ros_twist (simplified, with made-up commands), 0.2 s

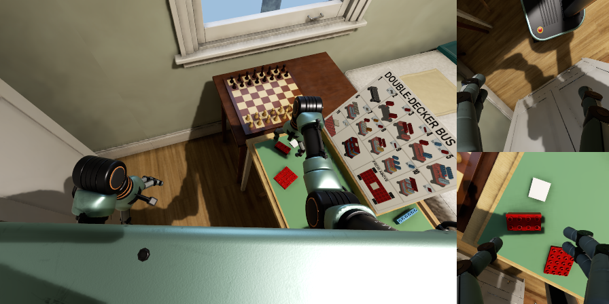R 530 -229 83, -1 0 -100, -57 -82 1, 86, tips 0 -52 145, 12 51 146, -12 50 146. L 259 257 196, 0 0 -100, -93 36 0, 126, tips 0 75 145, 12 -74 147, -12 -74 147. Base. Camera 116 2 816, 46 1 -89, 2 -100 0

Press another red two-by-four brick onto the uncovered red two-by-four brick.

right_twist: {linear: {x: 0.075, y: 0.013, z: -0.045}, angular: {x: 0.00, y: -0.01, z: -0.22}}
right_gripper: {position: 0.086}
right_thumb: {thumb_x: 0.000, thumb_y: 0.000, thumb_z: 0.000}
right_index: {index_x: 0.000, index_y: 0.000, index_z: 0.000}
right_middle: {middle_x: 0.000, middle_y: 0.000, middle_z: 0.000}
left_twist: {linear: {x: 0.000, y: 0.000, z: 0.000}, angular: {x: 0.00, y: 0.00, z: 0.00}}
left_gripper: {position: 0.126}
left_thumb: {thumb_x: 0.000, thumb_y: 0.000, thumb_z: 0.000}
left_index: {index_x: 0.000, index_y: 0.000, index_z: 0.000}
left_middle: {middle_x: 0.000, middle_y: 0.000, middle_z: 0.000}
cmd_vel: {linear: {x: 0.000, y: 0.000}, angular: {z: 0.00}}
